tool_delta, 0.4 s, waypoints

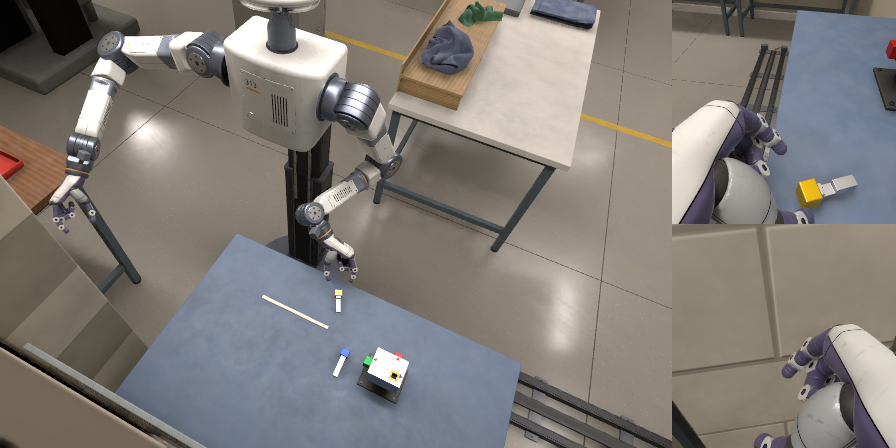R -675 1026 708, 36 74 -57, -77 -11 -63, 37, tips 14 11 124, 15 82 125, 6 43 74, -10 40 66, -21 39 60. L 88 1156 630, -2 79 -61, -100 0 3, 35, tips 15 -12 124, 15 -81 125, 6 -44 74, -10 -40 66, -22 -39 59. Base. Camera 1224, 5 81 58, 100 -6 0

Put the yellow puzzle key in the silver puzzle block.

R500500500500500500501t500500500i500500500m500500499r500500500l500500500 L491500544500500500489t500492500i500510500m500500500r500500499l501501499 B500500500
